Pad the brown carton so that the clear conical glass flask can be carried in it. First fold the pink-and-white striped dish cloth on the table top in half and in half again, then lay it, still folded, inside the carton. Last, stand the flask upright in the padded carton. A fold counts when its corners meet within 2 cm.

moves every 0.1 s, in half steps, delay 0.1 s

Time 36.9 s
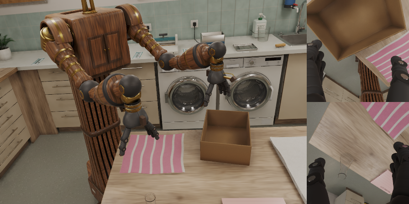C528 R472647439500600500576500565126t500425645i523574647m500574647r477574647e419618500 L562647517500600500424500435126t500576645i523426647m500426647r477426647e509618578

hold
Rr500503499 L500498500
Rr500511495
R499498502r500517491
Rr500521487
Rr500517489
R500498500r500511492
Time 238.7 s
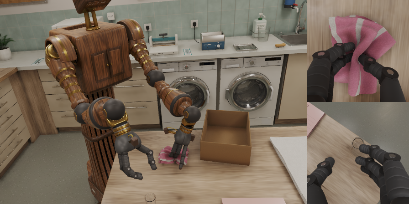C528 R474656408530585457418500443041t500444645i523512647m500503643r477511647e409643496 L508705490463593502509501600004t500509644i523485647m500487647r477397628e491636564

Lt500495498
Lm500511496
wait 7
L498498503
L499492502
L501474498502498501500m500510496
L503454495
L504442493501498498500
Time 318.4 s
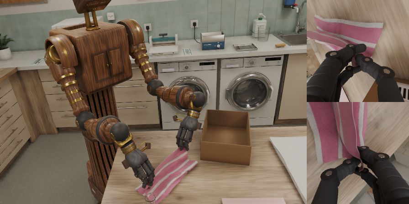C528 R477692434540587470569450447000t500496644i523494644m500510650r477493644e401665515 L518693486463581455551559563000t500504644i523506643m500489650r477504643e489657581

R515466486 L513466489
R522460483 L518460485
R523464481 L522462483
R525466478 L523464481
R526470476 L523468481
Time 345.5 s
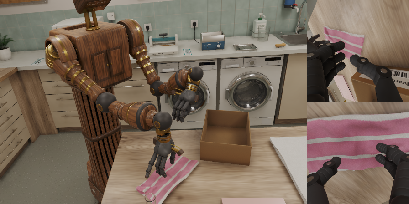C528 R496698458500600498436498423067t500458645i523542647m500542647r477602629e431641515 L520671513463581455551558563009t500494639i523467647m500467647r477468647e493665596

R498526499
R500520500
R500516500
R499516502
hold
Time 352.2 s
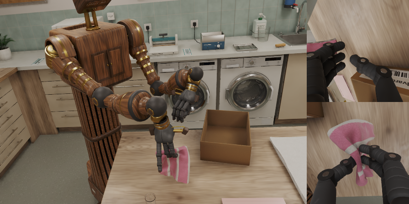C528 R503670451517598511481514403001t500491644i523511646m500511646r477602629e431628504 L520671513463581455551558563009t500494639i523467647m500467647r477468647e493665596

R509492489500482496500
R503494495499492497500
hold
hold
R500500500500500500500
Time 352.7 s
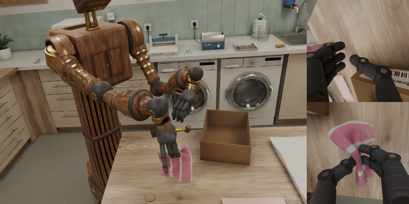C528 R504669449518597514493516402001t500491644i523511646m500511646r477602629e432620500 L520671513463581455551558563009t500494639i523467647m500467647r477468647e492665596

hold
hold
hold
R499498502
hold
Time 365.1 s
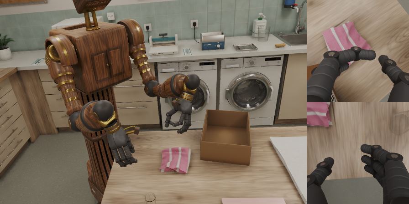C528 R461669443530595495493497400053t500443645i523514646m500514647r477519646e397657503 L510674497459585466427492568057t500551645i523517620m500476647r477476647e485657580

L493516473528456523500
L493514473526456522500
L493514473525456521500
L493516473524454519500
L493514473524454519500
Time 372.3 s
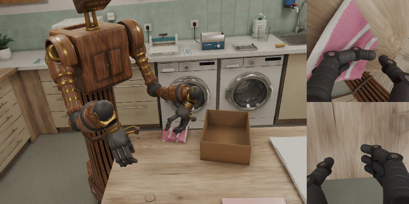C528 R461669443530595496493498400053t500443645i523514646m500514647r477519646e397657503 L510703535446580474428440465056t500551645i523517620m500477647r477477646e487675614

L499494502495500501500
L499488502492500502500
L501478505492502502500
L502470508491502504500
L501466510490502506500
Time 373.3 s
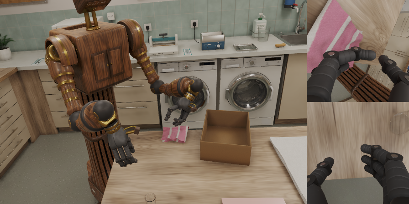C528 R461669443530595496493497400053t500443645i523514646m500514647r477519646e397657503 L511690539441572464431432476057t500551645i523517620m500476647r477476646e492674621

hold
Lt500506500i500496505m500504501r500503501
Lt500505500i500495505m500503501
Lt500505500i500495505m500503501r500503501
Lt500504500i500495505m500505500r500505500
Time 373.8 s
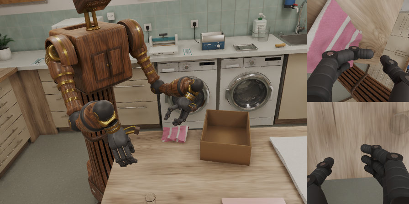C528 R461669443530595496493497400053t500443645i523514646m500514647r477519646e397657503 L511690539440572465431431476058t500555645i523513624m500479648r477478647e492674621

Li500495505m500505500r500505500
Lt500503500i500494504m500505499r500505499
Lt500503500i500494504m500506499r500506499
Lt500503500i500494504m500506499
Lt500503500i500494504
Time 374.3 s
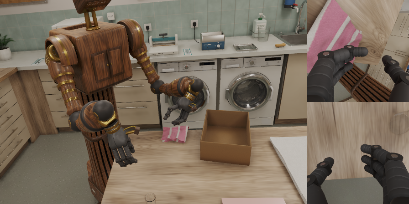C528 R461669443530595496493498400053t500443645i523514646m500514647r477519646e397657503 L511690539440572465431431476055t500559645i523505630m500486647r477486647e492674621

Lt500503500i500494504
Lt500503500i500495503
Lt500503500i500497503
L501498503t500503500i500498502
L502498513498492503500t500503500i500498502
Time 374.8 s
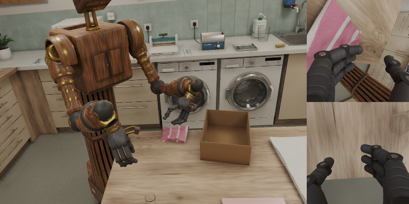C528 R461669443530595496493498400053t500443645i523514646m500514647r477519646e397657503 L511690539440572465431431476056t500563645i523498635m500489647r477487646e492674622

L504500525494482506500t500503500i500498502
L506500541491472511500t500503500
L508498553489464514500t500503500i500499502
L508498561488458516500t500503500i500499502
L506498564485456517500t500504500i500499502
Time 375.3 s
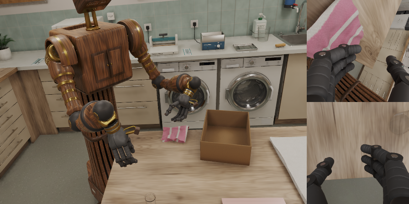C528 R461669443530595496493498400053t500443645i523514646m500514647r477519646e397657503 L513690550447563443448423464060t500567645i523496638m500489647r477487646e495673651

L505498566484454519500i500498502
L506498564484454519500i500498502
L505508554483456518500i500498502
L504522544479456516500i500498502
L502540532475458511500i500498502
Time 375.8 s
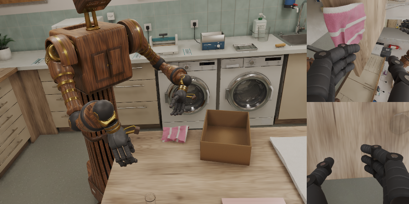C528 R461669443530595496493498400053t500443645i523514646m500514647r477519646e397657503 L515691565468544416478410461064t500570645i523494641m500489647r477487646e495654690

L499552521473462507500i500498502
L496558514473464507500i500498502
L497558512473464507500i500498502
L497552512475466506500i500498502
L497546510479470504500i500498502
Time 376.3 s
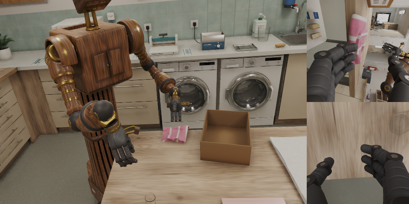C528 R461669443530595496493498400053t500443645i523514646m500514647r477519646e397657503 L515706569498519402496402481064t500570645i523490644m500489647r477487646e471662692

L497536505485478503500i500498502
L498524503490486501500i500497502
L501510503495492501500i500498501
L499502502
hold
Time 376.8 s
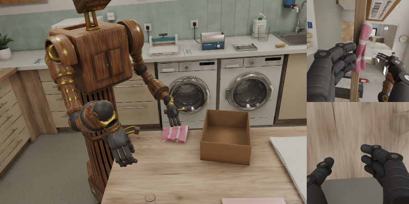C528 R461669443530595496493498400053t500443645i523514646m500514647r477519646e397657503 L515712570511511401500401489064t500570645i523487647m500489647r477487646e462666688

hold
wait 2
L500506484
L498512468
L498514464
L497510466
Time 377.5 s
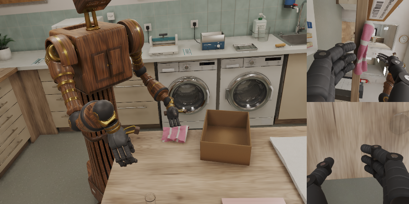C528 R461669443530595495493497400053t500443645i523514646m500514647r477519646e397657503 L515713567511511401500401489064t500570645i523487647m500489647r477487646e460668684

L498506468
L498502471
L498500471
L497498473
L497498473
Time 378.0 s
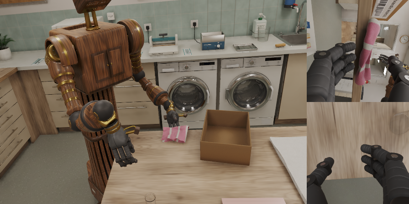C528 R461669443530595495493497400053t500443645i523514646m500514647r477519646e397657503 L514715557511511401500401489064t500570645i523487647m500489647r477487646e457674674

L499496474
L499488483
L499480495
L500480500
L500478500
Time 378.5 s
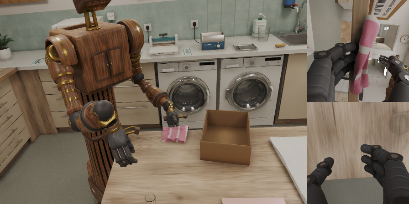C528 R461669443530595496493498400053t500443645i523514646m500514647r477519646e397657503 L514712552511511401500401489064t500570645i523487647m500489647r477487646e456675672

L500478500
L500478500
L498480499
L498480499
L500486500
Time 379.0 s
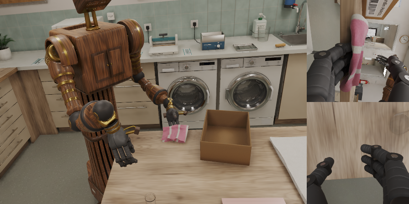C528 R461669443530595496493498400053t500443645i523514646m500514647r477519646e397657503 L514706552511511401500401489064t500570645i523487647m500489647r477487646e457674674

hold
hold
hold
Lt500492501m500503500
Lt500486503
Lt500485503
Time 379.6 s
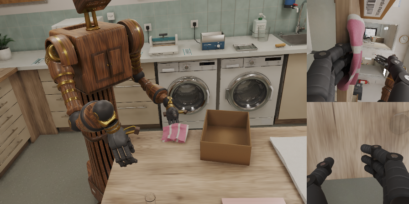C528 R461669443530595496493498400053t500443645i523514646m500514647r477519646e397657503 L514705552510511401500401489060t500567646i523487647m500490647r477487646e457673674

Lt500485502
Lt500485502
Lt500485501
Lt500485500
Lt500485499
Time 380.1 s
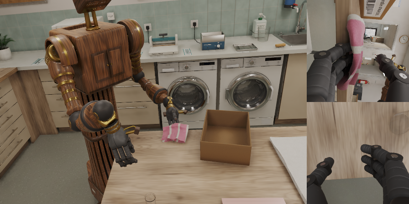C528 R461669443530595496493498400053t500443645i523514646m500514647r477519646e397657503 L514705552510511401500401489037t500546649i523487647m500492647r477487646e457673674

Lt500485499
Lt500485498
Lt500486498
Lt500488498
Lt500489498i500502500m500505498r500502500
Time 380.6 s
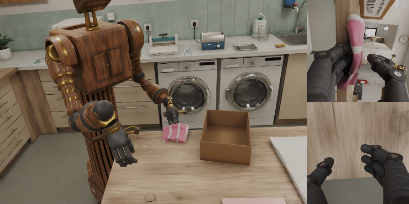C528 R461669443530595496493498400053t500443645i523514646m500514647r477519646e397657503 L514705552510511401500401489015t500524647i523487647m500492647r477487646e457673674

Lt500489498
Lt500490498m500504498r500501500
Lt500490498m500502498
Lt500491498m500502498
Lt500490497
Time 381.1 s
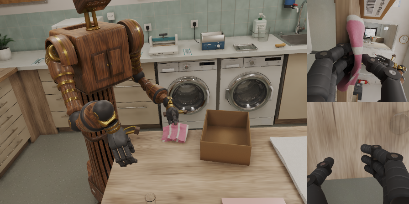C528 R461669443530595496493498400053t500443645i523514646m500514647r477519646e397657503 L514705552510511401500401489001t500513645i523489647m500494645r477489646e457673674

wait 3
Lt500494498
hold
hold
L498486496505502499500
L498472492513502498500
L500466488517500499500
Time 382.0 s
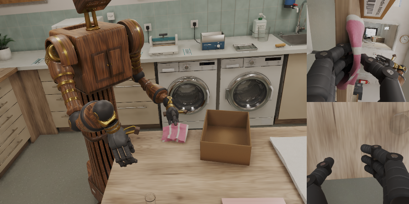C528 R461669443530595496493498400053t500443645i523514646m500514647r477519646e397657503 L514704552510512401499401487001t500510645i523489647m500492645r477488646e457673675

L498464487517500499500
L498462487517500499500
L499462486517500499500
L501460479517500499500
L501458475518500501500
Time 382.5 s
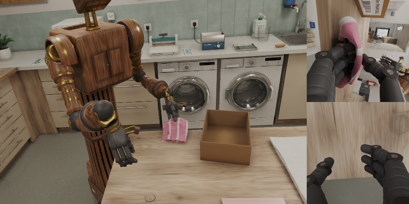C528 R461669443530595496493497400053t500443645i523514646m500514647r477519646e397657503 L513694548510528405497404471001t500510645i523489647m500491645r477488646e459673675

L501458470518502501500
L501458466517502499500
L501458463515502497500
L499456462515502497500
L500456461516504500500
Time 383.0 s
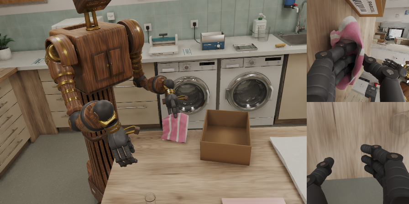C528 R461669443530595495493497400053t500443645i523514646m500514647r477519646e397657503 L514683540509543410496410456001t500510645i523489647m500491645r477488646e461679660

L501456459516504500500
L500456461514502499500
L500458461514502499500
L500462465514504499500
L499470474512504500500
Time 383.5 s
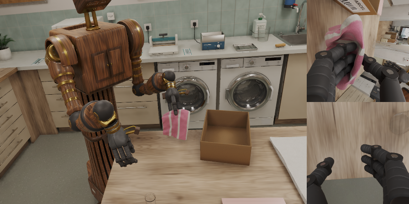C528 R461669443530595495493497400053t500443645i523514646m500514647r477519646e397657503 L514670528507557418494418443001t500510645i523489647m500491645r477488646e461682628

L499482486
hold
hold
hold
hold
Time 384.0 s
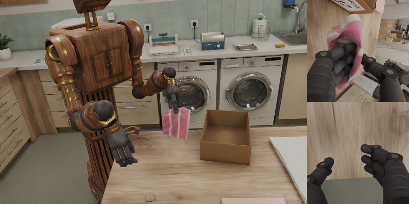C528 R461669443530595496493498400053t500443645i523514646m500514647r477519646e397657503 L514667525506560420493420440001t500510645i523489647m500491645r477488646e461681623

L500500500
hold
hold
hold
hold
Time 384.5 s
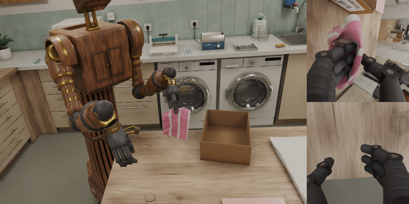C528 R461669443530595496493498400053t500443645i523514646m500514647r477519646e397657503 L514667525506560420493420440001t500510645i523489647m500491645r477488646e461681623

L510478499503500499500
L518454497505502499500
L525438496506504497500
L531428495508504495500
L535426495509504496500
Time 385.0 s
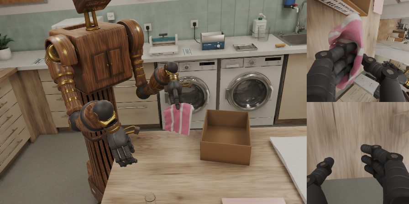C528 R461669443530595496493498400053t500443645i523514646m500514647r477519646e397657503 L517659524506562422491422437001t500510645i523489647m500491645r477488646e471679618

L539430497509506496500
L549442499511506497500
L560458501514504496500
L565474504514504496500
L565486504512504495500
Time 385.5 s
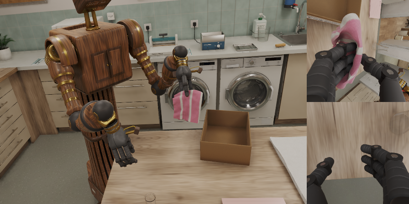C528 R461669443530595496493497400053t500443645i523514646m500514647r477519646e397657503 L532642524505571430485431429001t500510645i523489647m500491645r477488646e501667608

L566496506512502495500
L566500506514502496500
L564500505514502496500
L564500505512502495500
L564500505512502495500
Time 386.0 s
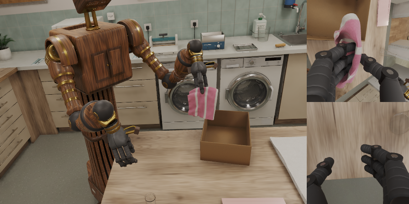C528 R461669443530595495493497400053t500443645i523514646m500514647r477519646e397657503 L551641525506579439481441422001t500510645i523489647m500491645r477488646e514657608

L564500505515502495500
L566500506515502495500
L564498505512502495500
L564500505512502495500
L562500504512502495500
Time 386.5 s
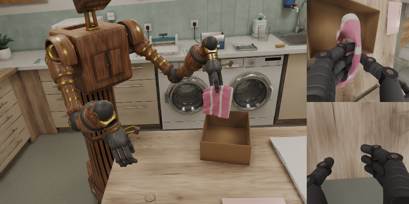C528 R461669443530595495493497400053t500443645i523514646m500514647r477519646e397657503 L569642527507586450477452415001t500510645i523489647m500491646r477488646e523647604

L551500504512502495500
L537498504509500496500
L518498501
hold
hold
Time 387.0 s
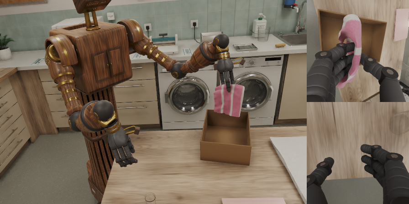C528 R461669443530595496493498400053t500443645i523514646m500514647r477519646e397657503 L580642528509590456475460412001t500510645i523489647m500491646r477488646e526641601

hold
hold
hold
hold
hold
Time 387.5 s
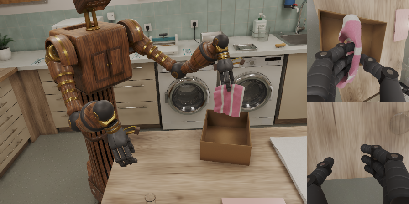C528 R461669443530595496493498400053t500443645i523514646m500514647r477519646e397657503 L580642528509589456475460412001t500510645i523489647m500491646r477488646e526642601

hold
hold
hold
hold
hold
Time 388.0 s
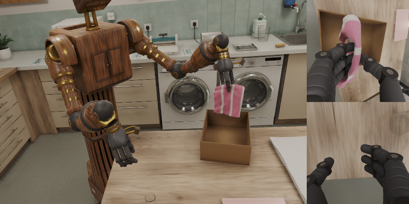C528 R461669443530595496493498400053t500443645i523514646m500514647r477519646e397657503 L580642528509589456475459412001t500510645i523489647m500491646r477488646e526642601

L501502503
L501520505505500499500
L502538508511500497500
L502550508512500495500
L501554510512500495500
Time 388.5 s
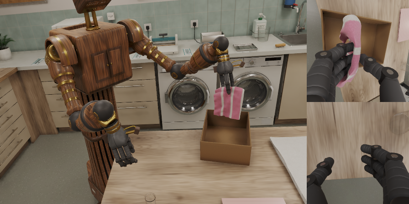C528 R461669443530595496493497400053t500443645i523514646m500514647r477519646e397657503 L580648529510591461474465410001t500510645i523489647m500491646r477488646e523644601

L501554510514500496500
L502552508514500496500
L501548505512500495500
L500544504512500495500
L499538502511500497500
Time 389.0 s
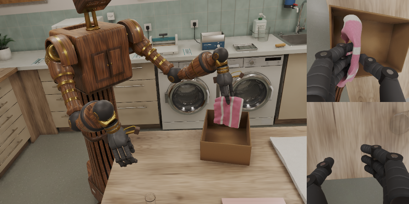C528 R461669443530595496493497400053t500443645i523514646m500514647r477519646e397657503 L581662531513595471473476407001t500510645i523489647m500491646r477488646e520648601

L499534497511500497500
L497530494511500497500
L496526491509500496500
L496522486508500498500
L494518483508500498500
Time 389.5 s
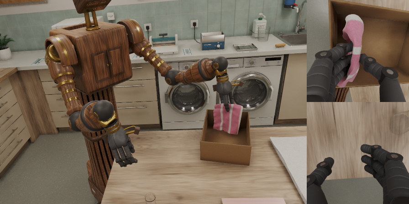C528 R461669443530595496493497400053t500443645i523514646m500514647r477519646e397657503 L581671530516597481472486405001t500510645i523489647m500491646r477488646e516650597

L493512480506500497500
L492510479506500497500
L492510479505500499500
L493510480505500499500
L493510480506500497500
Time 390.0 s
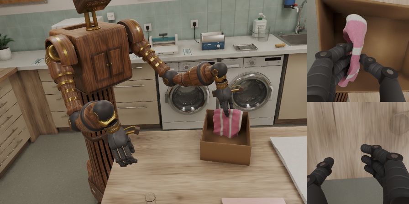C528 R461669443530595496493497400053t500443645i523514646m500514647r477519646e397657503 L579676524518598488472493404001t500509645i523489647m500491646r477488646e512647589

L494512478
L493512477505500499500
L493510480506500497500
L493508480504500498500
L494510483503500499500
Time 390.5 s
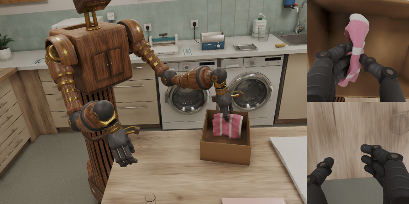C528 R461669443530595496493497400053t500443645i523514646m500514647r477519646e397657503 L577679519520598493472499404001t500509645i523489647m500491646r477488646e510645584

L496504491
L498500496
hold
hold
hold
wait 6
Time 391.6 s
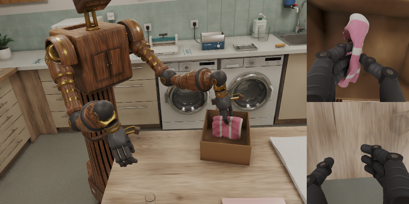C528 R461669443530595496493498400053t500443645i523514646m500514647r477519646e397657503 L576681516520598494472500404001t500509645i523489647m500491646r477488646e509644582

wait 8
L498506492
L494516483497500501500
L492520479
L493520480497500501500
L493518480496500500500
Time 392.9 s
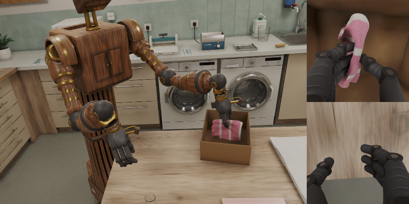C528 R461669443530595496493498400053t500443645i523514646m500514647r477519646e397657503 L575684512519598493472499404001t500509644i523489647m500491646r477488646e508643580

L493518480496500500500
L493518480497500501500
L493518480497500501500
L493518480497500501500
L493518480496500500500
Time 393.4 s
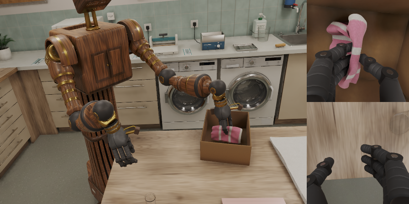C528 R461669443530595496493498400053t500443645i523514646m500514647r477519646e397657503 L573690506519598490472496404001t500509644i523489647m500491646r477488646e507640577

L495518481495500501500
L494518483495500501500
L494514483495500501500
L492516482495500501500
L494514483495500501500
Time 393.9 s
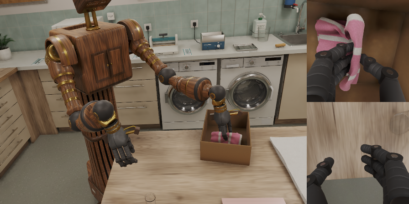C528 R461669443530595496493497400053t500443645i523514646m500514647r477519646e397657503 L572695500517597485472491404001t500509644i523489647m500491646r477488646e507638575

L494514483492500502500
L494512483492500502500
L496512484492500502500
L495506481492500502500
L494506483492500502500
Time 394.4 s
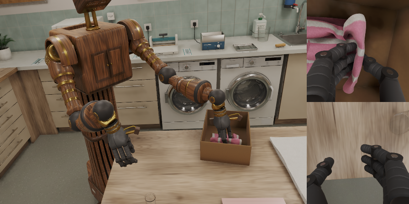C528 R461669443530595496493497400053t500443645i523514646m500514647r477519646e397657503 L570699496515597479473484405001t500509645i523489647m500491646r477488646e507637575

L494506483492500502500
L495506485492500502500
hold
L498502499
hold
